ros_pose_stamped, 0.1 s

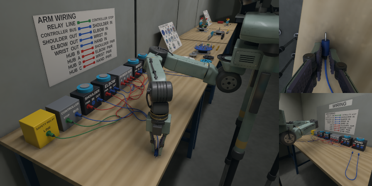R 404 435 20, 1 0 -100, 96 27 0, 12. Base. Camera 202 959 547, 42 -78 -46, -88 -47 0
pose: {position: {x: 0.4036, y: 0.4347, z: 0.0198}, orientation: {x: 0.604, y: 0.797, z: 0.000, w: 0.003}}
gripper: {position: 0.0125}
base: {forward: 0.0000, left: 0.0000, turn_left: 0.000}

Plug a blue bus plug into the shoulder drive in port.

pose: {position: {x: 0.4040, y: 0.4361, z: 0.0288}, orientation: {x: 0.604, y: 0.797, z: 0.001, w: 0.003}}
gripper: {position: 0.0004}
base: {forward: -0.0001, left: 0.0002, turn_left: 0.000}
